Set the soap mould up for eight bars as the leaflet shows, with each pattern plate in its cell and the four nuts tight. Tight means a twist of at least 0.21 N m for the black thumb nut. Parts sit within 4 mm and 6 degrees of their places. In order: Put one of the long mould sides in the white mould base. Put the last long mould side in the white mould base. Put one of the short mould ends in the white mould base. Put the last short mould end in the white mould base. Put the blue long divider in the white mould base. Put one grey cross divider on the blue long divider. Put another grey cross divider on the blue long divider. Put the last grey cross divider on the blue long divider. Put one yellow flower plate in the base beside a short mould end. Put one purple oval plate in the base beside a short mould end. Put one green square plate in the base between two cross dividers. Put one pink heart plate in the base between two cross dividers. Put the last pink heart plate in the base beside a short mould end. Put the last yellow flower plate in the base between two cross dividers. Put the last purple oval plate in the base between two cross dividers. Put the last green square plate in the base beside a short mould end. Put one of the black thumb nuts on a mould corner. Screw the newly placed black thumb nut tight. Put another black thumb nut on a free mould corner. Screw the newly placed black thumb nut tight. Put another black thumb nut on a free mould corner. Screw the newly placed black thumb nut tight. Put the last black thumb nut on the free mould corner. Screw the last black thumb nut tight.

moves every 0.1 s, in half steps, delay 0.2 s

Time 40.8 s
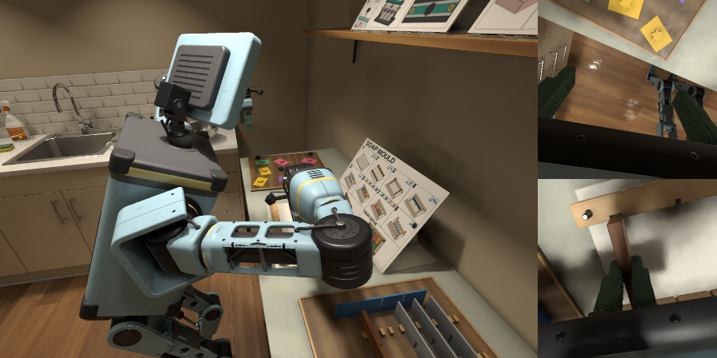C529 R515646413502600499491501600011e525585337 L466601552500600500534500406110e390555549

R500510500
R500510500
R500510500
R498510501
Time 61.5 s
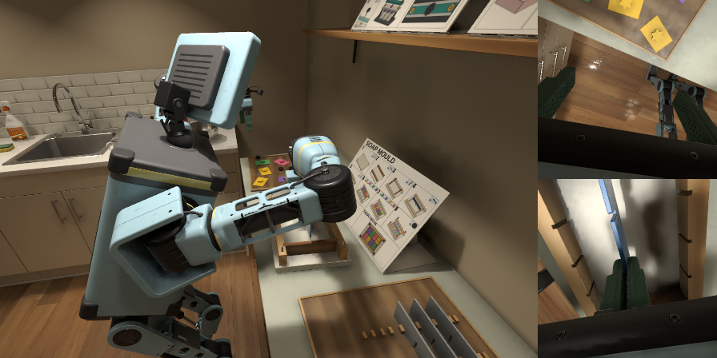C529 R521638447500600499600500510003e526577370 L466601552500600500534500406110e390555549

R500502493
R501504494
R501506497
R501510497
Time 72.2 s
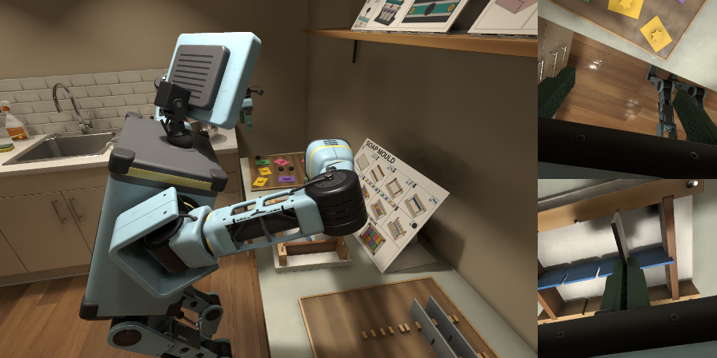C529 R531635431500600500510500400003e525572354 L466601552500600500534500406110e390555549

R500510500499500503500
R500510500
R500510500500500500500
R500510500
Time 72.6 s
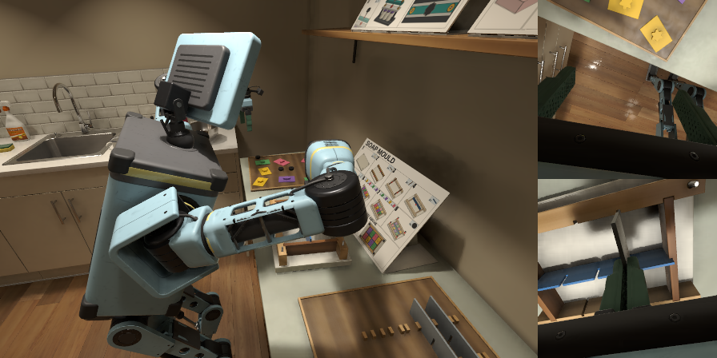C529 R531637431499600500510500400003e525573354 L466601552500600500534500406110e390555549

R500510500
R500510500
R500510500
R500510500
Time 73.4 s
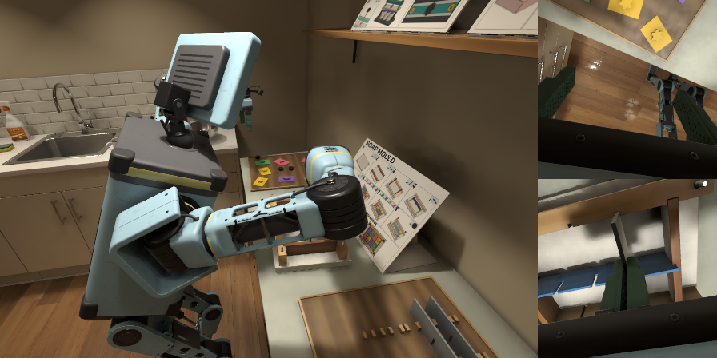C529 R531641431500600500510500400003e526575354 L466601552500600500534500406110e390555549

R500510500
R500510500
R500512500
R500512500
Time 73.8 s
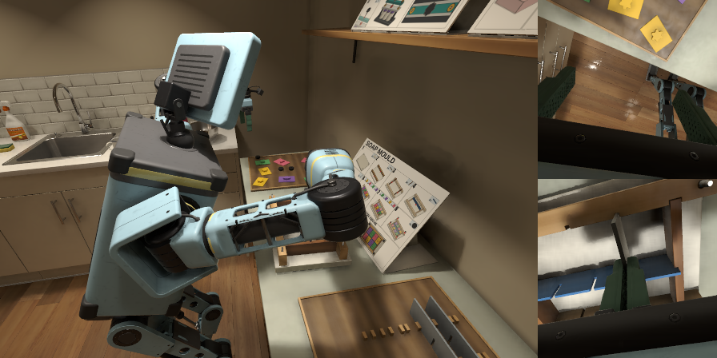C529 R531644431500600500510500400003e526576355 L466601552500600500534500406110e390555549

R500510500
R498510501
R498510501
R500510500
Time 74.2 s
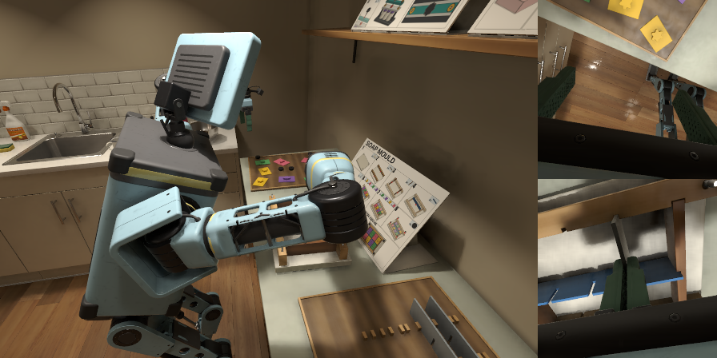C529 R531646431500600500510500400003e527578355 L466601552500600500534500406110e390555549

R500510500
R500510500
R500510500
R500510500
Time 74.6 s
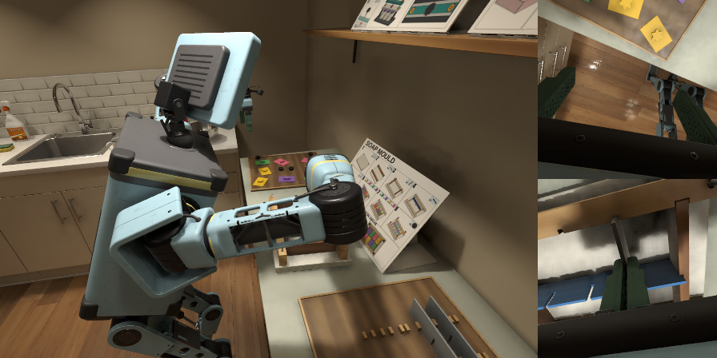C529 R531648431500600500510500400003e527579355 L466601552500600500534500406110e390555549

R500510500
R500510500
R500508500
R500504500
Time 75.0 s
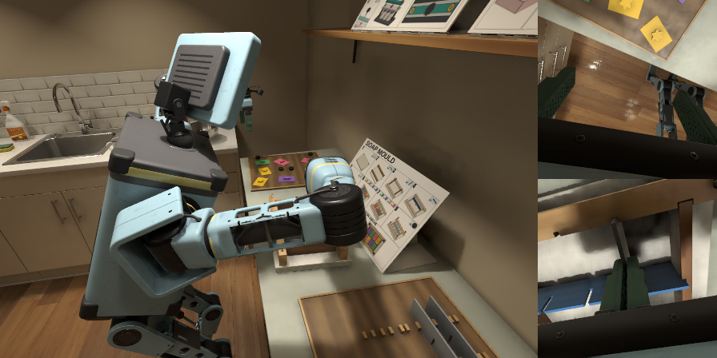C529 R531651431500600500510500400003e527580355 L466601552500600500534500406110e390555549

hold
hold
R500500500500500500519
hold
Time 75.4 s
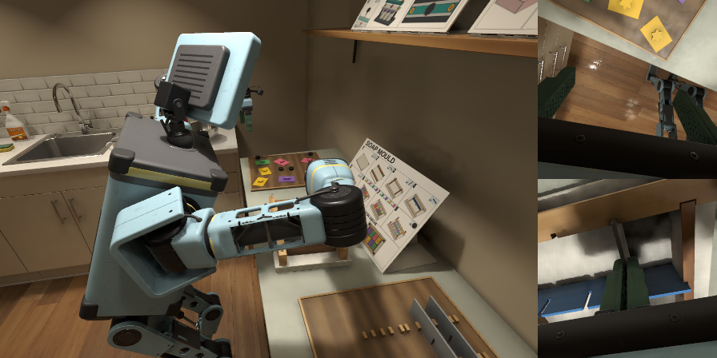C529 R531652431500600500510500400003e527580355 L466601552500600500534500406110e390555549

hold
hold
hold
hold
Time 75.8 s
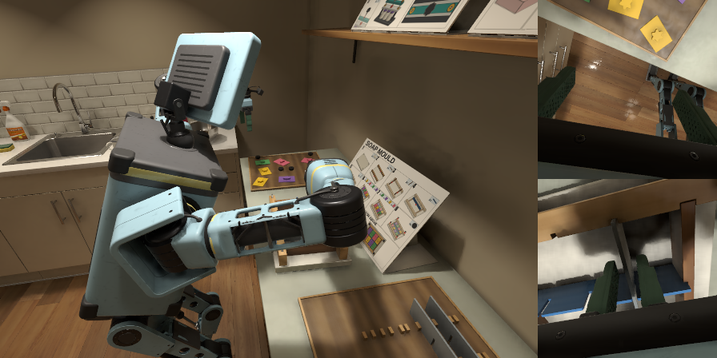C529 R531652431500600500510500400022e527580355 L466601552500600500534500406110e390555549

hold
R500496500
R500482500
R500458500
R511446484500490500500
R529444456500474500500
R545460428500456500500e489488436
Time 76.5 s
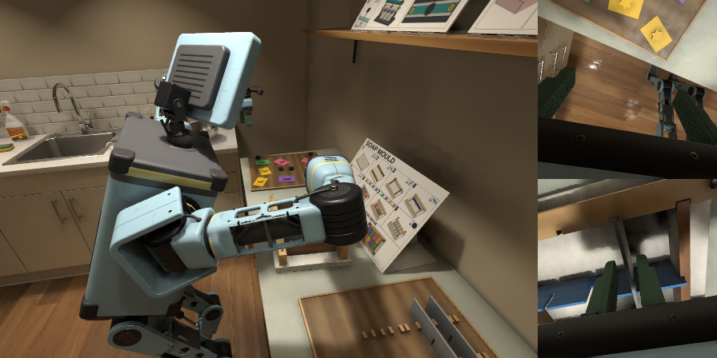C529 R531645431500600500511500401022e526577353 L466601552500600500534500406110e390555549

R558486408500442500500e487502421
R566504398500436500500
R567506395500434500500
R567506395500434500500
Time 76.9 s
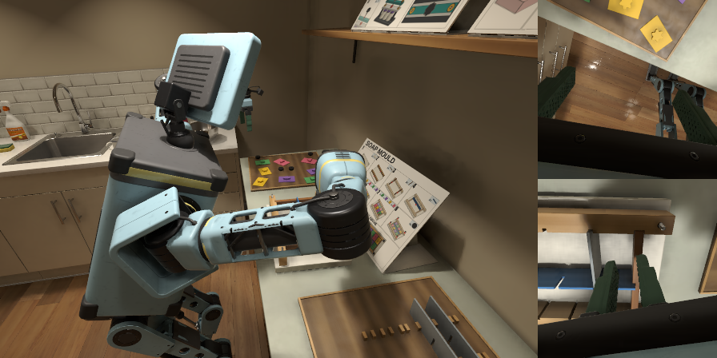C529 R542639414500600500545500411022e523577336 L466601552500600500534500406110e390555549

R567506395499434498500
R567508395499434498500
R568508397500434500500e481510453
R568506397500434500500
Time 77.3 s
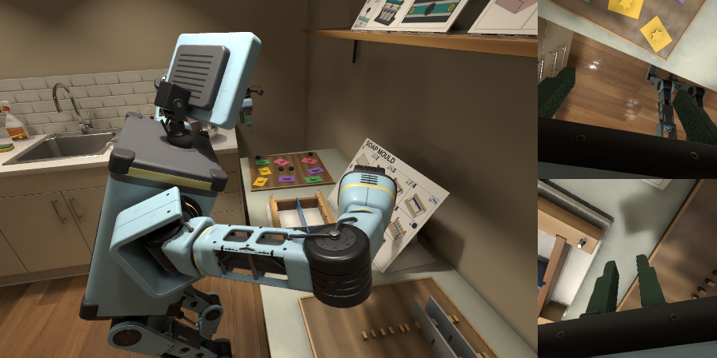C529 R559640388500600500586500448022e519583322 L466601552500600500534500406110e390555549

R567506395499436498500
R565512396499440498500
R564516402499448498500
R554518417500460500500
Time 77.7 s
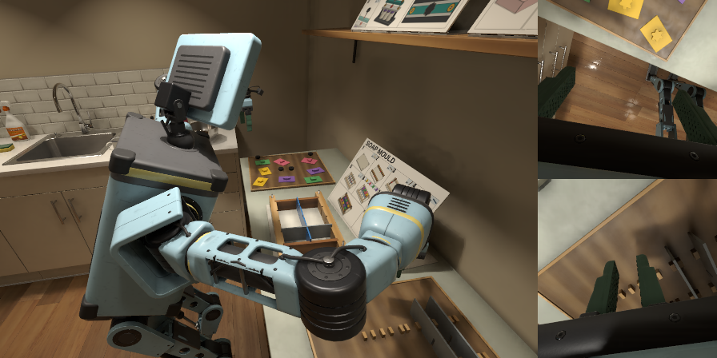C529 R572642368500600500599500488022e515586314 L466601552500600500534500406110e390556549

R539516438500474500500
R525512464499486498500
R510504486
hold
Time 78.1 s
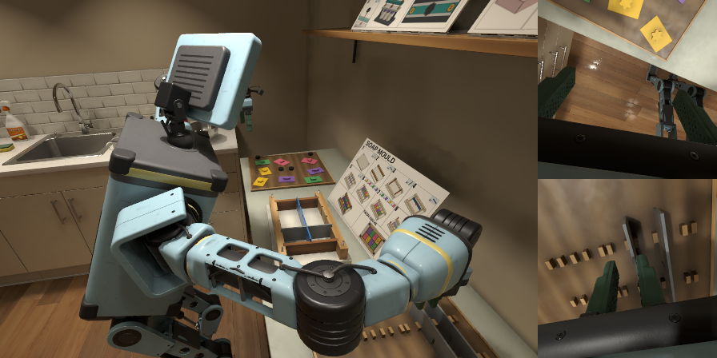C529 R583645351499600501599501514022e515589314 L466601552500600500534500406110e390556549

hold
hold
R500516500
R498532501
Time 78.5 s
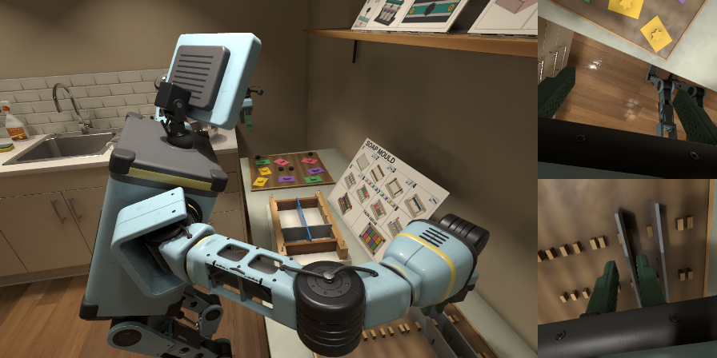C529 R583646351500600501599500515022e515589314 L466601552500600500534500406110e390556549

R498538501
R500532500e505504504
R500528500
R500522500
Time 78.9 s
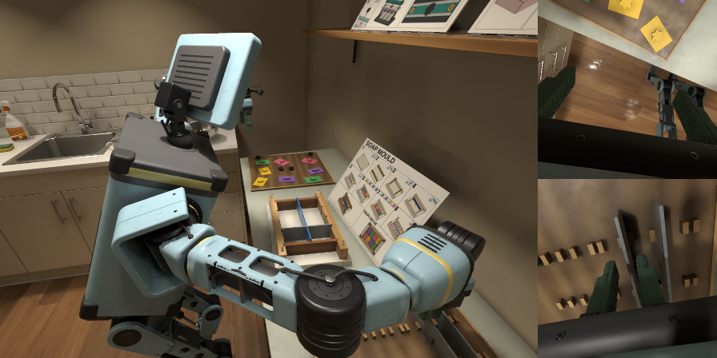C529 R583653351500600500599500515022e515591314 L466601552500600500534500406110e390556549

R499516498
R500506500
hold
hold
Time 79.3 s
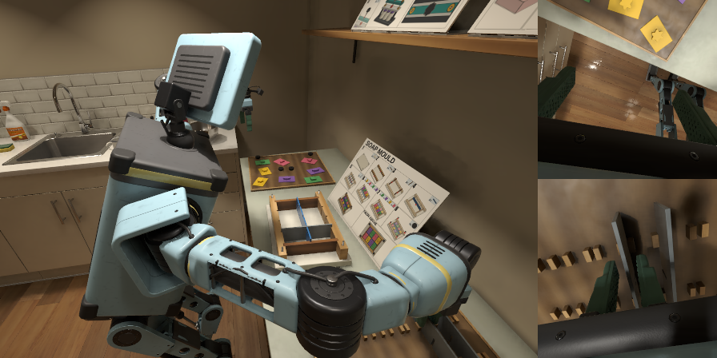C529 R583656351500600500599500515022e516592314 L466601552500600500534500406110e390555549

R500500500500500500478
hold
hold
hold
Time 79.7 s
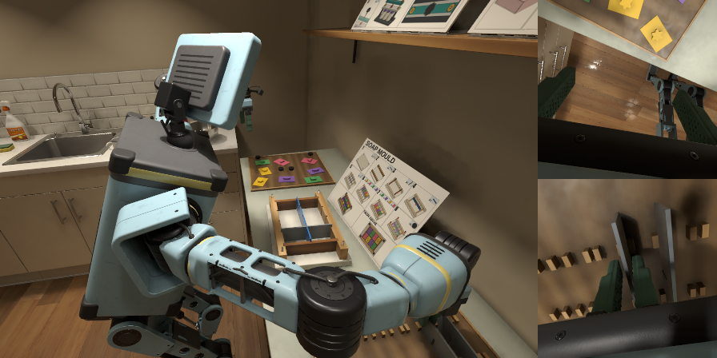C529 R583656351500600501599500515003e516592314 L466601552500600500534500406110e390555549

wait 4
R500492500
R500478500
R501456502
R500432500
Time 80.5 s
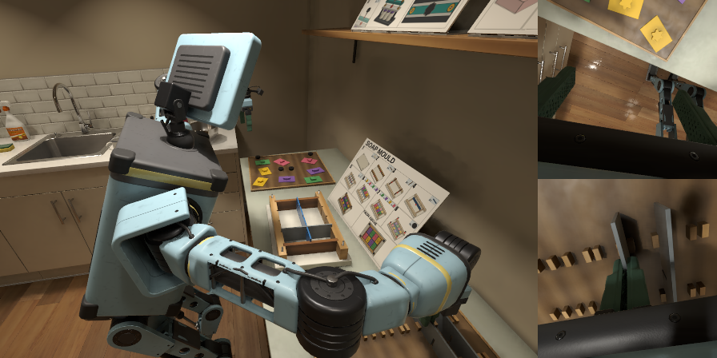C529 R583655351500600501599500515003e515591314 L466601552500600500534500406110e390556549

R497410507500504500500
R491396520500508500500
R476414545498520501500
R457454578499538503500e501474513
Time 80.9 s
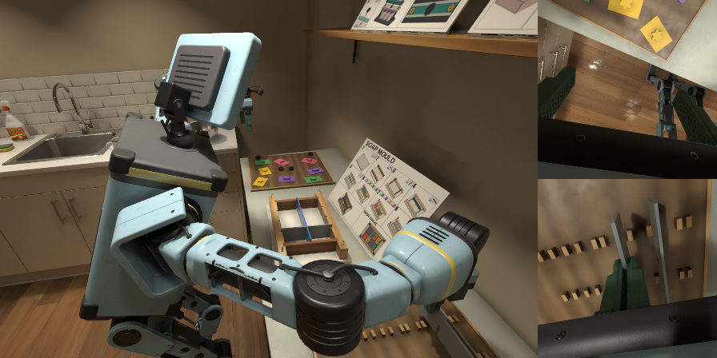C529 R583639352500600501599500513003e515585314 L466601552500600500534500406110e390555549

R444486600501550502500e505478516
R440498608500552500500
R440500608500552500500
R440504608501554502500
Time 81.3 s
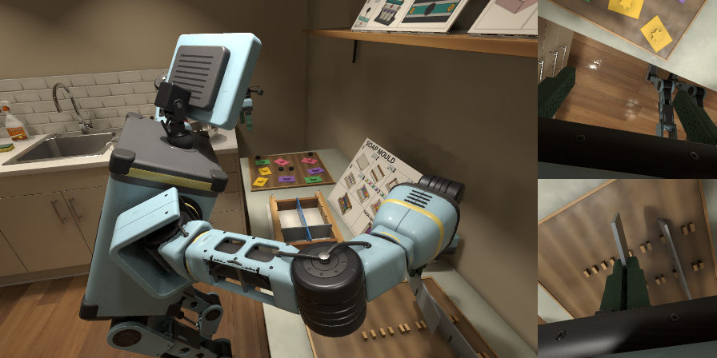C529 R573629369500600500599500483003e516580318 L466601552500600500534500406110e390555549

R441500610501554502500e518480548
R440502608500554500500
R439500606500554500500
R440498608503552501500
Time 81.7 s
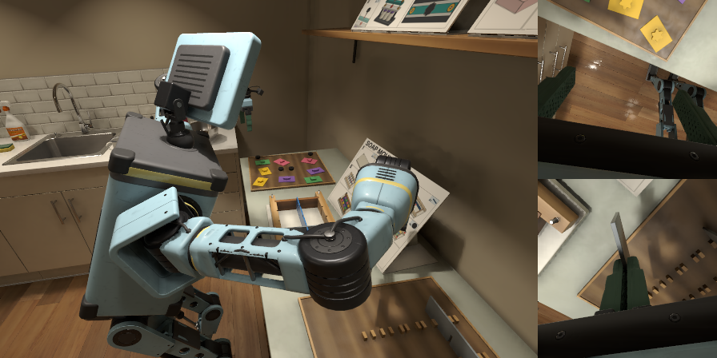C529 R558630396500600499581500442003e520576328 L466601552500600500534500406110e390556549

R441502607501552502500
R440502605500554500500
R440500608500554500500e508474589
R440500608500554500500
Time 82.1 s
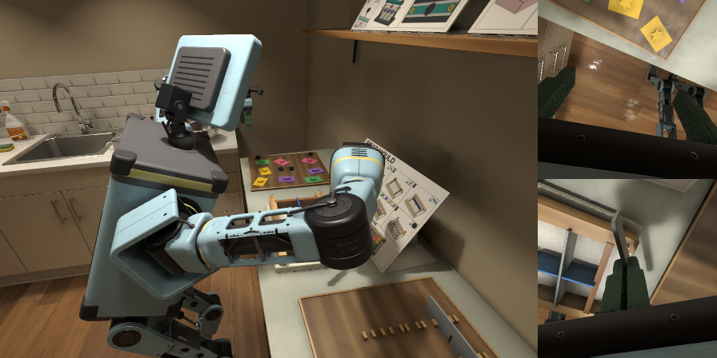C529 R546630416500600500556500417003e524573345 L466601552500600500534500406110e390556549

R444502600500550500500
R451512584500542500500
R467514560503530501500
R482526532501518502500
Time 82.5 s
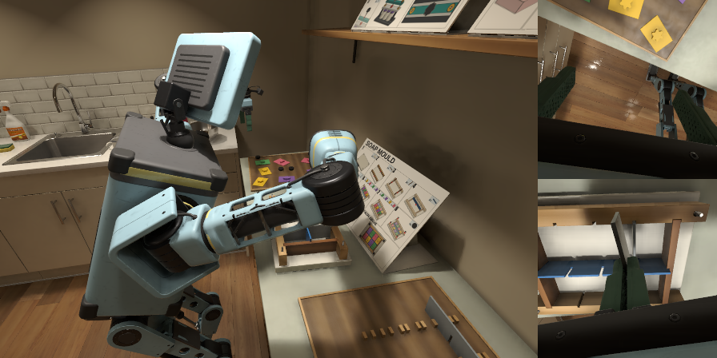C529 R533631439500600499521499402003e524569365 L466601552500600500534500406110e390555549

R493524511
R498512501
hold
hold
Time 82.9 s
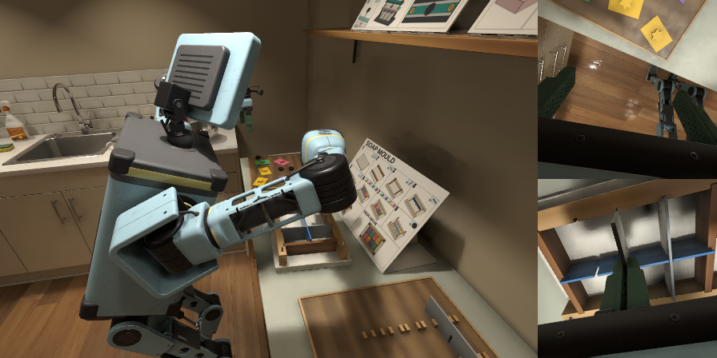C529 R529635445499600500510500400003e524571369 L466601552500600500534500406110e390555549

hold
R500502500
R501504502
R501506502
R500506500
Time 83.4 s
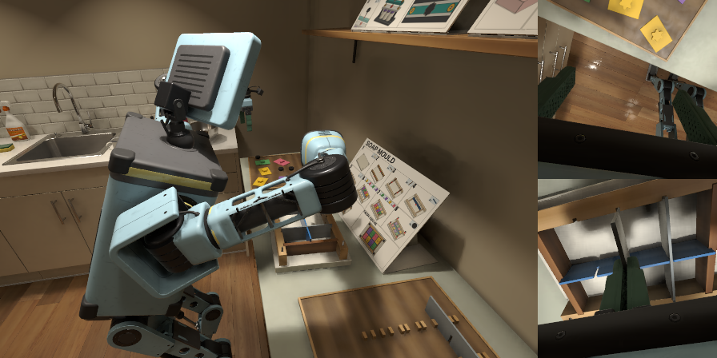C529 R529636445499600500510500400003e524571369 L466601552500600500534500406110e390555549

R500508500
R500508500
R500510500
R500510500
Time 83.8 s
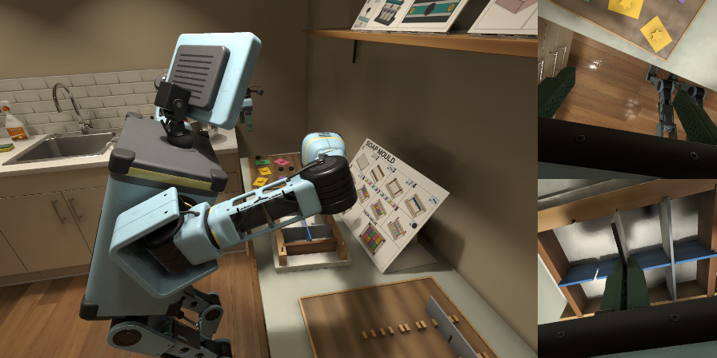C529 R529637445499600500510500400003e524572369 L466601552500600500534500406110e390555549

R500510500
R500510500
R500510500
R500510500
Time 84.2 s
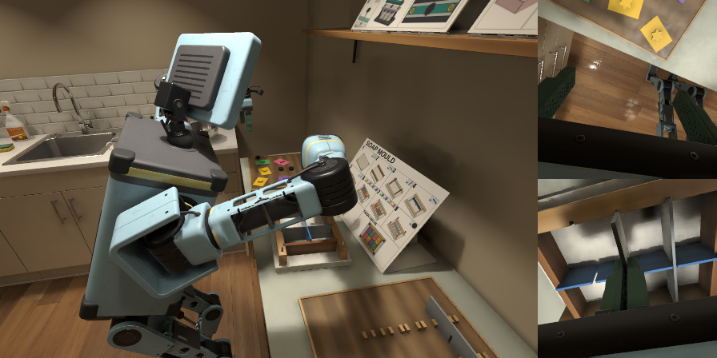C529 R529640446499600500510500400003e525573369 L466601552500600500534500406110e390555549

R500510500
R500512500
R500512500
R500510500
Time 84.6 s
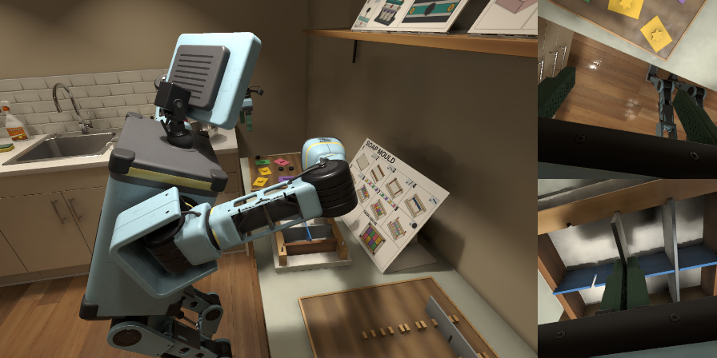C529 R529642446499600500510500400003e525574369 L466601552500600500534500406110e390555549

R500510500
R500510500
R500510500
R500510500
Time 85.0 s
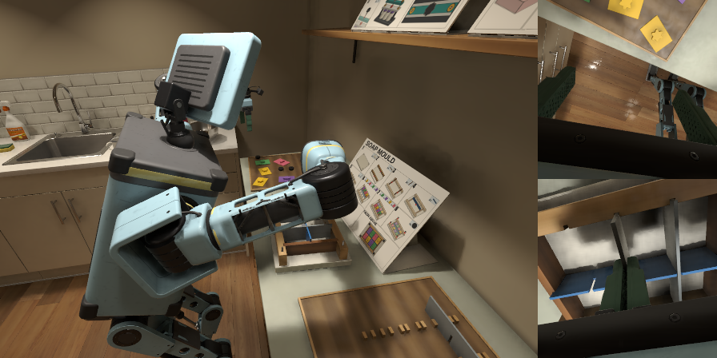C529 R530644446499600500510500400003e525576370 L466601552500600500534500406110e390555549

R500510500e501498502
R500510500
R500510500
R499512498
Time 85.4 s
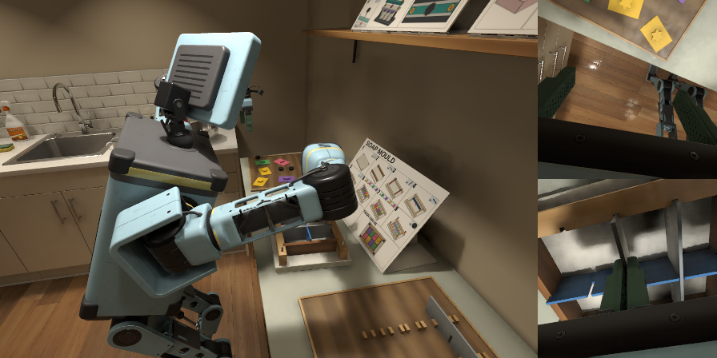C529 R530647446499600500510500400003e525576370 L466601552500600500534500406110e390555549

R500510500
R500510500
R500510500
R500510500
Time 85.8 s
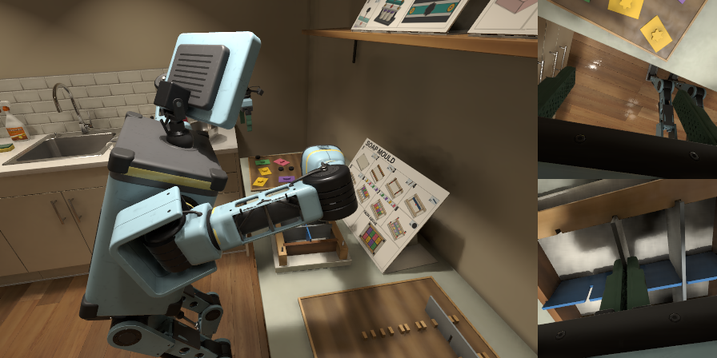C529 R529649446499600500510500400003e526577370 L466601552500600500534500406110e390555549

R500510500
R500510500
R498508501
hold
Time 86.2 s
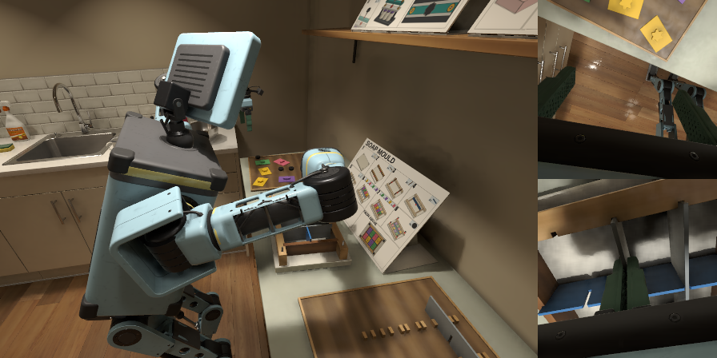C529 R530651445499600500510500400003e526578370 L466601552500600500534500406110e390555549

R500502500500500500500
hold
hold
R500502500500500500519
hold
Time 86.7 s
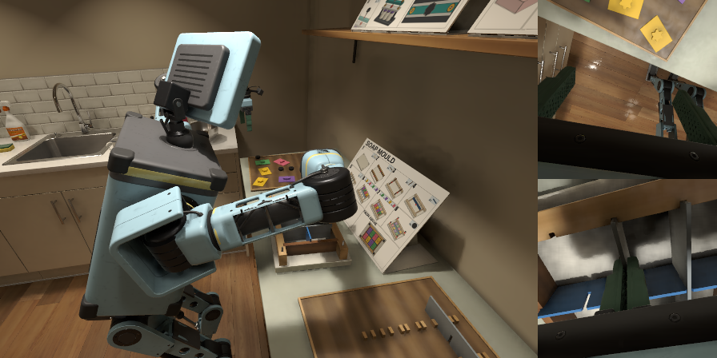C529 R529652446500600500510500400003e526578371 L466601552500600500534500406110e390555549

hold
hold
hold
hold
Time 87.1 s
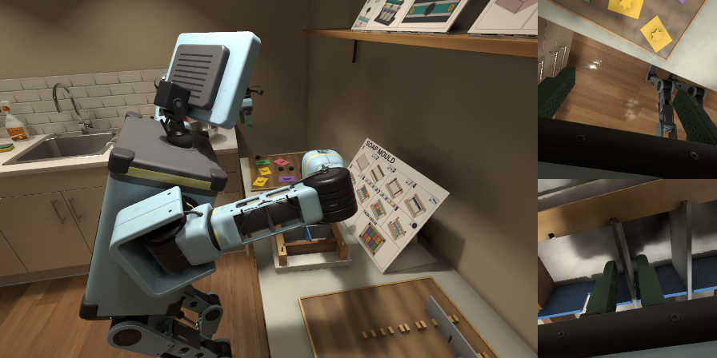C529 R529652446500600500510500400022e526579371 L466601552500600500534500406110e390555549

R500498500
R500496500
R500482500
R500458500
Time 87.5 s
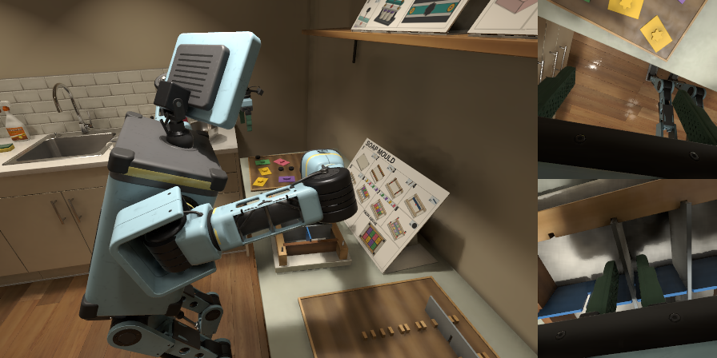C529 R529652446500600500510500400022e526578371 L466601552500600500534500406110e390555549

R511442484500492500500
R531440455500476500500
R549458427500462500500
R564484406500452500500
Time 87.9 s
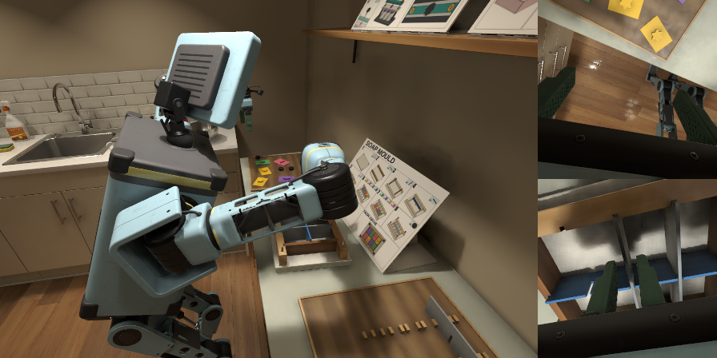C529 R531642443500600500515500401022e525574365 L466601552500600500534500406110e390555549

R571502398500446500500
R573506394500444500500e494516414
R571504395500442500500e490512424
R571504395498442501500
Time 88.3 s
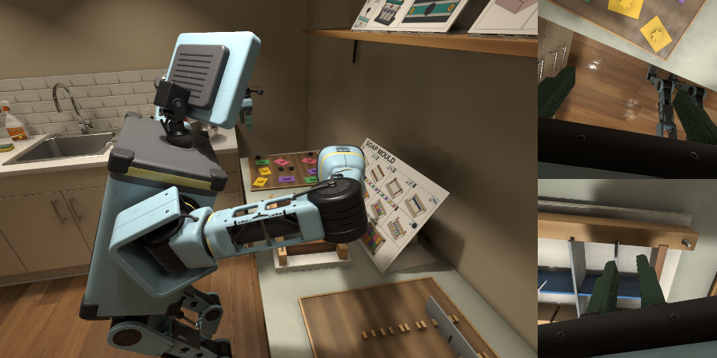C529 R545639422500600500550500413022e525576345 L466601552500600500534500406110e390556549

R572504396500444500500
R573510394499444498500
R573506394499442498500
R571504395498442501500
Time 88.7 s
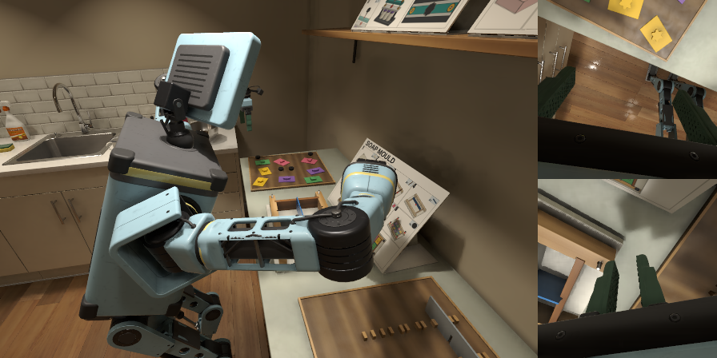C529 R562640399500600501581501442022e522581331 L466601552500600500534500406110e390555549

R571504398500444500500e489508471
R573508394499444498500
R571510395499448498500
R569514399500454500500
